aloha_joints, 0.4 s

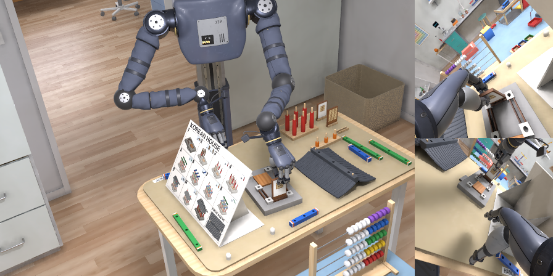R joints 32 35 -89 123 -4 -78 76, 332 -46 102, 0 0 -100, 96 29 0, 96, tips 15 -12 123, 21 106 124, 4 106 125, -13 107 122, -28 104 102. L joints 38 6 -35 66 -3 -70 51, 664 124 126, 1 -1 -100, -95 -31 0, 3, tips 14 -37 124, 23 -54 125, 7 -56 125, -10 -43 56, -22 -42 51. Torso joints 821. Base. Camera 2047 -252 1263, -83 8 -55, 15 98 -9
[0.655, 0.111, -0.616, 1.158, -0.045, -1.222, 0.887, 0.03, 0.014, -0.037, 0.124, 0.023, -0.054, 0.125, 0.007, -0.056, 0.125, -0.010, -0.043, 0.056, -0.022, -0.042, 0.051, 0.552, 0.615, -1.556, 2.149, -0.062, -1.358, 1.318, 1.00, 0.015, -0.012, 0.123, 0.021, 0.106, 0.124, 0.004, 0.106, 0.125, -0.013, 0.107, 0.122, -0.028, 0.104, 0.102, 0.821, 0.000, 0.000, 0.000]

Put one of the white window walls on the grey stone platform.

[0.652, 0.106, -0.618, 1.134, -0.049, -1.203, 0.891, 0.00, 0.018, -0.053, 0.119, 0.021, -0.044, 0.122, 0.006, -0.049, 0.122, -0.011, -0.042, 0.056, -0.021, -0.041, 0.051, 0.554, 0.614, -1.555, 2.146, -0.057, -1.356, 1.316, 1.00, 0.015, -0.012, 0.123, 0.021, 0.106, 0.124, 0.004, 0.106, 0.125, -0.013, 0.107, 0.122, -0.028, 0.104, 0.102, 0.820, 0.000, 0.000, 0.000]
